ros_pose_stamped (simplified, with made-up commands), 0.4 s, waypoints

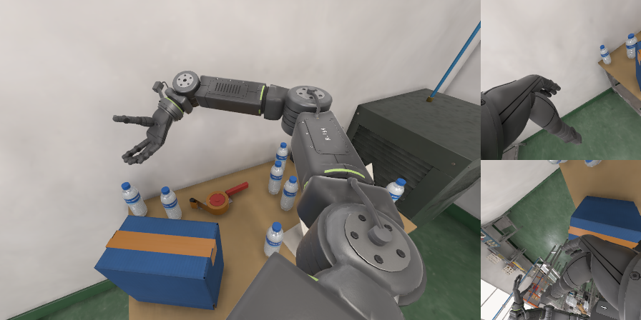R 549 -174 547, 5 98 18, 1 18 -98, 81, tips 12 -11 103, 18 89 104, 3 90 106, -11 90 102, -23 88 86. L 519 298 550, 0 0 -100, -94 34 0, 81, tips 13 10 103, 18 -89 104, 3 -89 106, -10 -90 102, -24 -88 86. Base. Head -50 41. Camera 109 -67 803, 48 -58 -66, -77 -64 0
right_pose: {position: {x: 0.5493, y: -0.1745, z: 0.5474}, orientation: {x: -0.641, y: 0.019, z: -0.019, w: 0.767}}
right_gripper: {position: 0.0806}
right_thumb: {thumb_x: 0.0124, thumb_y: -0.0108, thumb_z: 0.1031}
right_index: {index_x: 0.0181, index_y: 0.0892, index_z: 0.1041}
right_middle: {middle_x: 0.0032, middle_y: 0.0897, middle_z: 0.1055}
right_ring: {ring_x: -0.0106, ring_y: 0.0897, ring_z: 0.1025}
right_little: {little_x: -0.0233, little_y: 0.0879, little_z: 0.0857}
left_pose: {position: {x: 0.5194, y: 0.2979, z: 0.5497}, orientation: {x: 0.573, y: -0.820, z: 0.000, w: 0.001}}
left_gripper: {position: 0.0806}
left_thumb: {thumb_x: 0.0127, thumb_y: 0.0105, thumb_z: 0.1028}
left_index: {index_x: 0.0176, index_y: -0.0893, index_z: 0.1040}
left_middle: {middle_x: 0.0035, middle_y: -0.0893, middle_z: 0.1055}
left_ring: {ring_x: -0.0102, ring_y: -0.0903, ring_z: 0.1023}
left_little: {little_x: -0.0239, little_y: -0.0877, little_z: 0.0859}
base: {forward: 0.0000, left: 0.0000, turn_left: 0.000}
head: {pan: -0.874, tilt: 0.714}

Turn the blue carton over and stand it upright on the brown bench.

right_pose: {position: {x: 0.5495, y: -0.1744, z: 0.5480}, orientation: {x: -0.642, y: 0.019, z: -0.019, w: 0.766}}
right_thumb: {thumb_x: 0.0125, thumb_y: -0.0109, thumb_z: 0.1033}
right_middle: {middle_x: 0.0033, middle_y: 0.0898, middle_z: 0.1055}
right_little: {little_x: -0.0232, little_y: 0.0881, little_z: 0.0859}
left_pose: {position: {x: 0.5196, y: 0.2984, z: 0.5496}, orientation: {x: 0.573, y: -0.820, z: 0.000, w: 0.002}}
left_thumb: {thumb_x: 0.0119, thumb_y: 0.0112, thumb_z: 0.1031}
left_index: {index_x: 0.0175, index_y: -0.0887, index_z: 0.1038}
left_middle: {middle_x: 0.0035, middle_y: -0.0895, middle_z: 0.1055}
left_ring: {ring_x: -0.0102, ring_y: -0.0905, ring_z: 0.1023}
left_little: {little_x: -0.0240, little_y: -0.0879, little_z: 0.0861}
base: {forward: -0.0068, left: 0.0725, turn_left: -0.197}
head: {pan: -0.872, tilt: 0.713}
